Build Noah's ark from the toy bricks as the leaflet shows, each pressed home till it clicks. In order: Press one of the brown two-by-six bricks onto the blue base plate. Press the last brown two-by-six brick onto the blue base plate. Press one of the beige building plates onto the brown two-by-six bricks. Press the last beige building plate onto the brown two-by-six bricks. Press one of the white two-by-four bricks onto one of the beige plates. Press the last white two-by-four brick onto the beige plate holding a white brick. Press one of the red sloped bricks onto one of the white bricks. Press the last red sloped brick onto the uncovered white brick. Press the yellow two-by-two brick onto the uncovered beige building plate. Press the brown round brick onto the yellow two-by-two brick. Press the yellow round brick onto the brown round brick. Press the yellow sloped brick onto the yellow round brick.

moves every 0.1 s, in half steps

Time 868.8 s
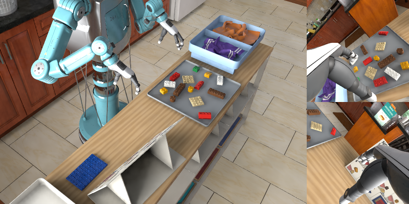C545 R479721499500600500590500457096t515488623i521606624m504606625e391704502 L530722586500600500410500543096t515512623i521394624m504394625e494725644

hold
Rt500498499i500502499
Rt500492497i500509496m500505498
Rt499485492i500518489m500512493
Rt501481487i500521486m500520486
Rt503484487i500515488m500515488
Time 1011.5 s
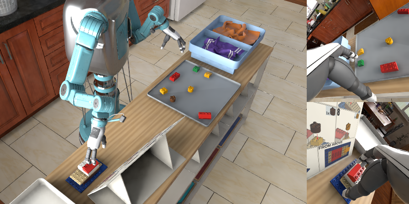C545 R455756434501600499468500405077t515501624i521593626m504593625e413735505 L536740603500600500402500520096t515512623i521394624m504394625e484746646

R577500566502428500500e469498518
R575500564502428500500
R571500565500426500500
R567500563500426500500
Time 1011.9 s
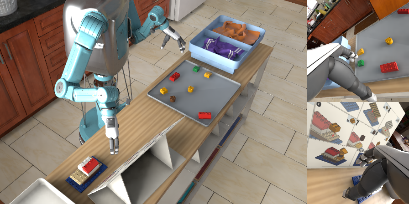C545 R470756448500600500519500402077t515501624i521593626m504593625e408735508 L536740603500600500402500520096t515512623i521394624m504394625e484746646

R567500561502426498500
R569500559502426498500
R571502559500426498500
R575502558500426500500
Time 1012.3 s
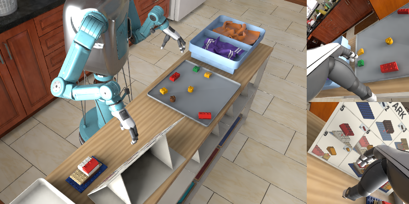C545 R484756460500600500566500425077t515501624i521593626m504593625e405732506 L536740603500600500402500520096t515512623i521394624m504394625e484746646

R579502558502426500500
R581502558502426498500
R585506560502428498500
R593508564500430498500
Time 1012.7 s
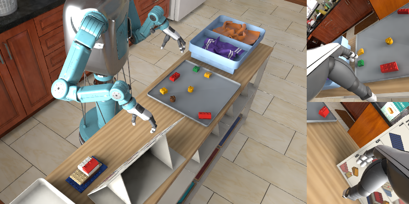C545 R498757471500600500593500463077t515501624i521593626m504593625e410727496 L536740603500600500402500520096t515512623i521394624m504394625e484746646

R601510565500438498500
R609512567502462498500
R617512566502486500500
R623514568
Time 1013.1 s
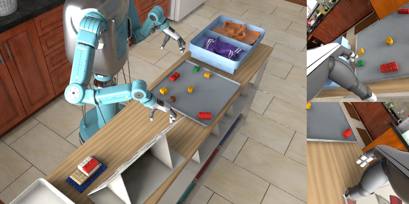C545 R523759487499600500600501498077t515501624i521593626m504593625e429726489 L536740603500600500402500520096t515512623i521394624m504394625e484746646

R625516566500500498500e626536534
R627518562
R629520558
R631522554
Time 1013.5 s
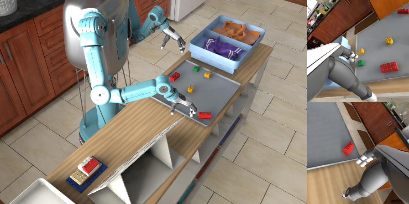C545 R549763500499600500600501499077t515501624i521593626m504593625e455731497 L536740603500600500402500520096t515512623i521394624m504394625e484746647

R629522550
R614518545
R594516537
R569512527
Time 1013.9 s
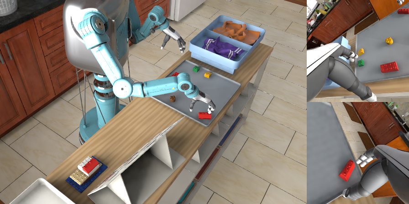C545 R570767509499600501600501499077t515501624i521593626m504593625e477729508 L536741603500600500402500520096t515512623i521394624m504394625e484746647

R547510518
R524506509
hold
hold
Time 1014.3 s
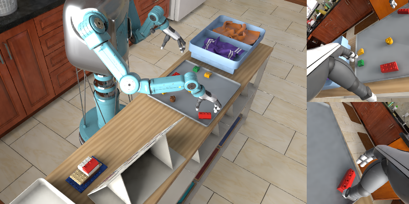C545 R578769512500600500600500499077t515501624i521593626m504593625e483727512 L536741603500600500402500520096t515512623i521394624m504394625e484746647

hold
R496514498t500501500i500499500m500499500
R492526496
R492536496
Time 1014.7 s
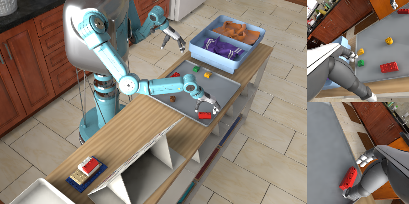C545 R577772512500600500600500498075t515502624i521592625m504592625e482728512 L536741603500600500402500520096t515512623i521394624m504394625e484746647

R494536498
R498530500
R500518500
R500508500
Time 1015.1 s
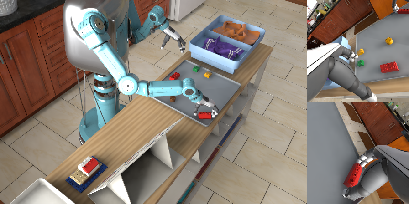C545 R577777512500600500600500498075t515502624i521592625m505592625e481729513 L536740603500600500402500520096t515512623i521394624m504394625e484746647

hold
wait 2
Rt500507500i500496500m500495500
hold
Rt500506500i500496500m500495500
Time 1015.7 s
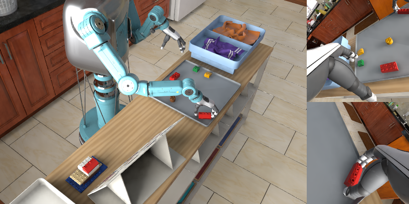C545 R577777512500600500600500498067t515506624i521589625m505588625e481729513 L536741603500600500402500520096t515512623i521394624m504394625e484746647

Rt500506500i500496500m500495500
Rt500505500i500496500m500495500
Rt500501500i500495500m500499500
Rt500502500i500499500
Rt500508500i500497500m500498500
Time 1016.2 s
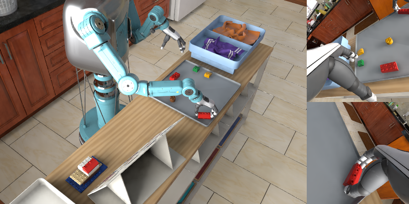C545 R577777512500600500600500498061t515509624i521585625m505585625e481729513 L536741603500600500402500520096t515512623i521394624m504394625e484746647

Rt501514500i500494500m500496500
Rt501515499i500493499
Ri500491500m500494499
hold
R500492500i500491500
